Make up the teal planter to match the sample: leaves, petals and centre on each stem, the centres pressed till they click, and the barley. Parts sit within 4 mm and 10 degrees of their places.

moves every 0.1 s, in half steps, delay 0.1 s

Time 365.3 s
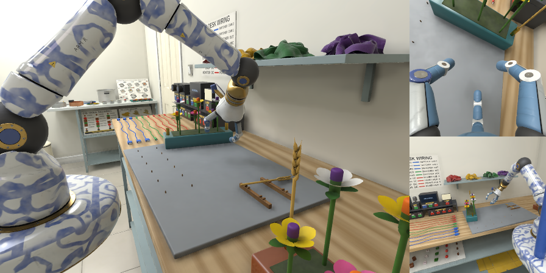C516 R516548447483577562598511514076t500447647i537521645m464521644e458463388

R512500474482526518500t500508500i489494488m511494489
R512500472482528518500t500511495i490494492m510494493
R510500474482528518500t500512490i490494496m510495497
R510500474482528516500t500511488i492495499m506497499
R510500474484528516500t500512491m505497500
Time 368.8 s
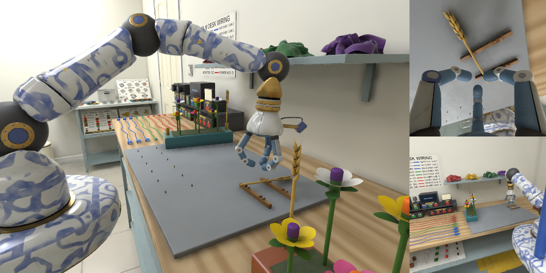C516 R535563394490599495445491417024t500480633i517510633m483510632e463480404

R498518498
R498510500
R500504500500500500500
hold
hold
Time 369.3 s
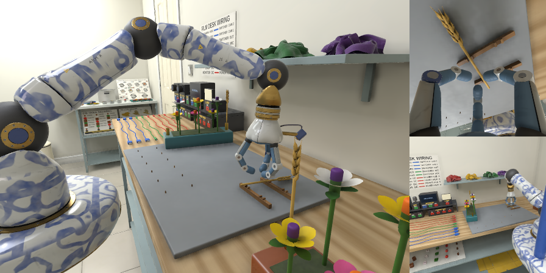C516 R535566394490599495445491417024t500480633i517510633m483510632e464481405

hold
R500508502500502500500
R500518504e502514510
R500524504500502500500
R500526502500502500500
R500520500
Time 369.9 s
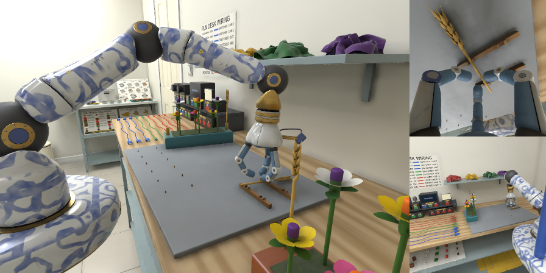C516 R535570395490599495443490418024t500480633i517510633m483510632e465484406

R500512498
hold
R498502500
hold
R500500500
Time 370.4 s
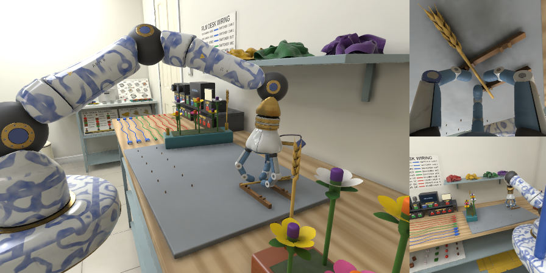C516 R535573395490599495443491418024t500480633i517510633m483510632e465484407

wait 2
Rt500503500i498499500m502499500
Rt500505500i496498500m504498500
Rt500505500
Rt500504500i496497500m504497500
Rt500504500i496497500m504497500
